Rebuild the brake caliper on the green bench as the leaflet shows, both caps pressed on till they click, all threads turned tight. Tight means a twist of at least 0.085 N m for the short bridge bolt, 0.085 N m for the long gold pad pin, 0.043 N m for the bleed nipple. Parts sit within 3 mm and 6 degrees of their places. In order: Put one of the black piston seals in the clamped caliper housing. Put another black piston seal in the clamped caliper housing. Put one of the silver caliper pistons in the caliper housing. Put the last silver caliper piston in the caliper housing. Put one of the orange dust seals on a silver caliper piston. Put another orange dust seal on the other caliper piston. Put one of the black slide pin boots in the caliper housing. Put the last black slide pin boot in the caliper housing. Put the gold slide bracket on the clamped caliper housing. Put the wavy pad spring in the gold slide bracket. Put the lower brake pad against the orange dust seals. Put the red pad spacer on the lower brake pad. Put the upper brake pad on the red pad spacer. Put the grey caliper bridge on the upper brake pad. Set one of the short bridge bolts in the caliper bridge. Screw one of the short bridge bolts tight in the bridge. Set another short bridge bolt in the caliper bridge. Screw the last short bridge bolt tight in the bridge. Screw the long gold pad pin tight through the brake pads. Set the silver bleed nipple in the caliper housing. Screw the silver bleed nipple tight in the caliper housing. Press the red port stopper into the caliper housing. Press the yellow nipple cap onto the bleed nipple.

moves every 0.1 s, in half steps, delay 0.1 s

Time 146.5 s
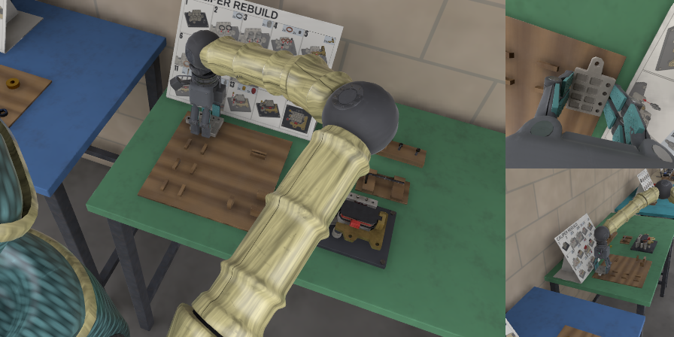C552 R484736473500600500532500595062e550635381

R503474497
R523458480
R547450461
R572458442
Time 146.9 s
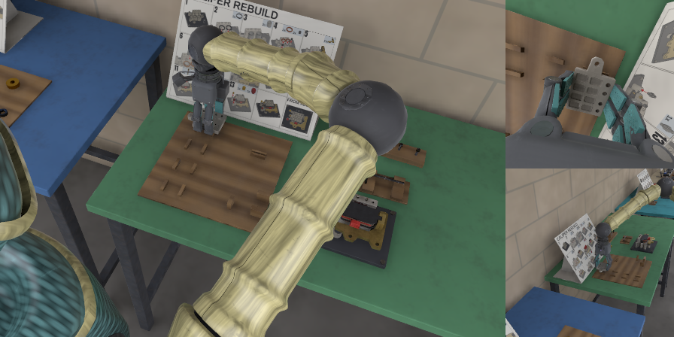C552 R489728468500600501532499595062e555631375

R588476432
R594486426
R594486426
R595484424496502499500
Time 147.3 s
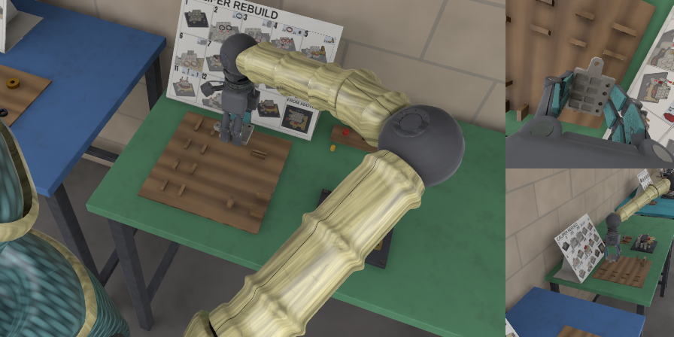C552 R509724453499600502532499595062e571627357

R595484424
R594486426
R594486426
R595486424
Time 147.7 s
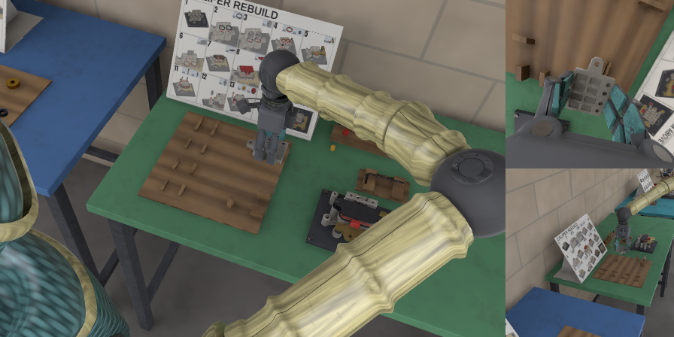C552 R530721437500600501533499595062e584627336

R594486426
R596484427
R595486424
R594484426
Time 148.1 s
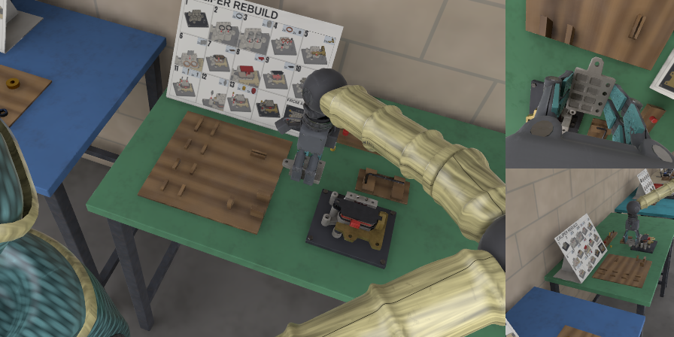C552 R550718421500600501533499595062e594629313

R592486426
R589488431
R580492436
R558504454
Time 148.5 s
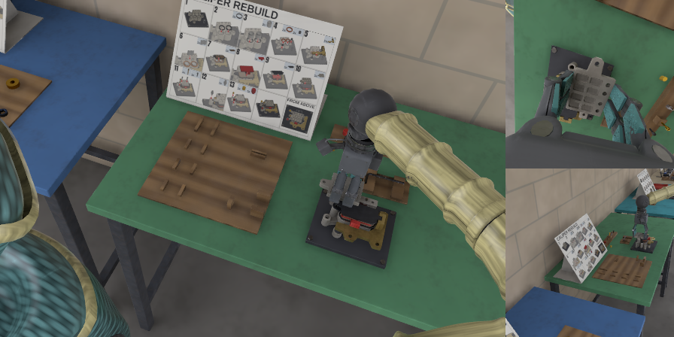C552 R569716406500600501533499595062e599635292

R534514474
R514512490
hold
hold
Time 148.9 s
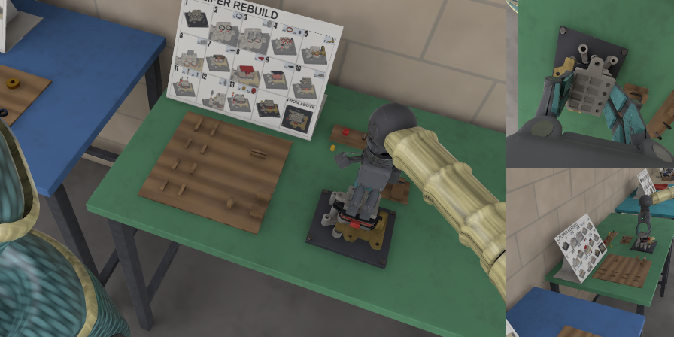C552 R574718403500600500533500595062e600637288

hold
hold
hold
R497498501
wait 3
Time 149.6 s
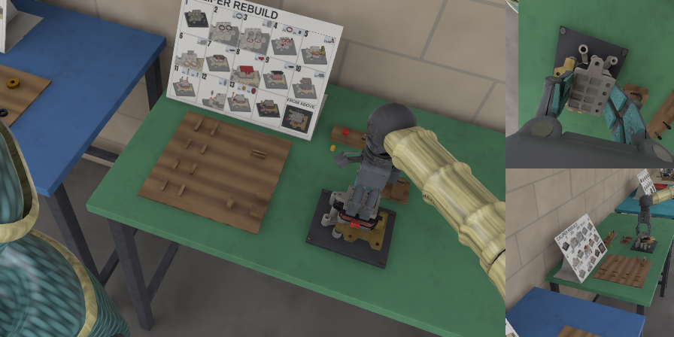C552 R574718403500600500533500595062e600637288

hold
R497502501
R497506501
R498510499
R498510499
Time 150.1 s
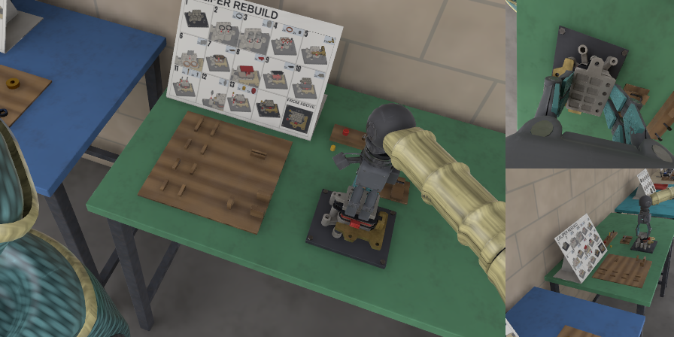C552 R574719403500600500533500595062e601637288

R498508499500502500500
R497508501
R499504502
R498500499500500500510
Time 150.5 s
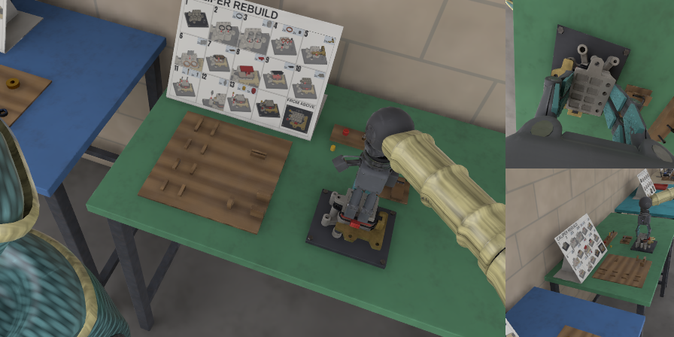C552 R574721403500600500533500594062e601638288

R498500499500500500507
hold
hold
hold
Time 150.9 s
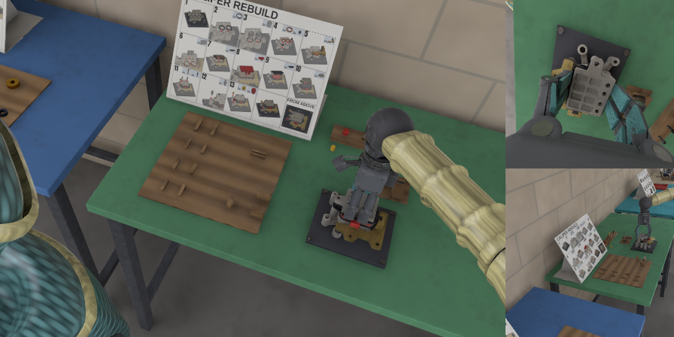C552 R574721403500600500533500594069e601638288

hold
R497480501
R503464505500502500500
R517460525500518500500
R534470549500538500485
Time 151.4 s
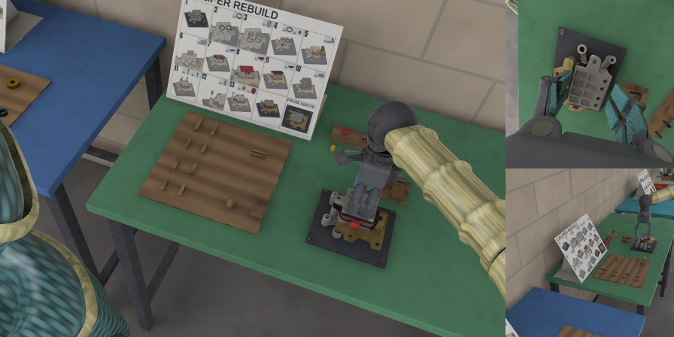C552 R574716403500600500535500594069e600636288

R551492574500564500500
R563512589500584500473
R567520594501592498500
R569520595501592498485
